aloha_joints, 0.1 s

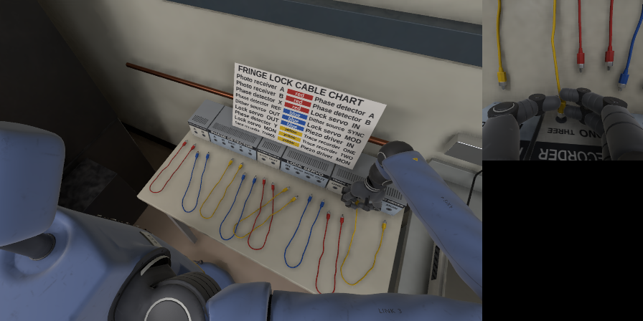R joints 108 67 -122 106 -72 1 35, 669 -536 38, 1 0 -100, -4 100 0, 1, tips 0 -15 158, 15 4 160, -15 13 160. Torso joints 746. Base. Camera 135 -369 1001, 45 31 -84, 47 -88 -7
[1.877, 1.173, -2.136, 1.851, -1.262, 0.023, 0.613, 0.00, 0.000, -0.015, 0.158, 0.015, 0.004, 0.160, -0.015, 0.013, 0.160, 0.746, 0.000, 0.000, 0.000]

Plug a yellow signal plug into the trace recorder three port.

[1.872, 1.160, -2.131, 1.831, -1.259, 0.029, 0.608, 0.00, 0.000, 0.001, 0.148, 0.015, -0.008, 0.152, -0.015, -0.001, 0.153, 0.746, 0.000, 0.000, 0.000]
